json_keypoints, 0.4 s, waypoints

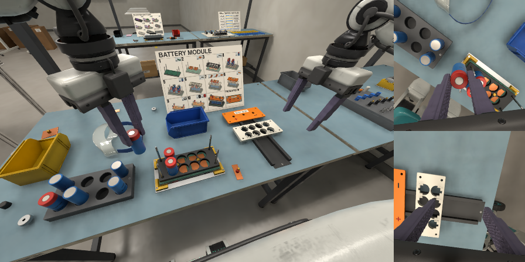R 379 -443 150, 0 0 -100, -100 0 0, 92. L 406 67 186, 0 1 -100, 71 -71 -1, 31. Base. Camera 148 -23 426, 68 -20 -71, -28 -96 0
{"right": {"points": [378.9, -443.1, 270.0, 434.7, -443.6, 150.0, 322.9, -443.2, 150.1]}, "left": {"points": [406.5, 66.0, 305.8, 424.3, 49.0, 185.6, 388.2, 85.2, 186.0]}, "base": [0.0, 0.0, 0.000]}

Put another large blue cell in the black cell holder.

{"right": {"points": [378.8, -443.3, 270.4, 434.6, -443.6, 150.4, 322.9, -443.2, 150.4]}, "left": {"points": [403.6, -45.9, 322.4, 418.4, -60.2, 202.4, 389.1, -30.8, 202.5]}, "base": [-0.1, 0.1, 0.000]}
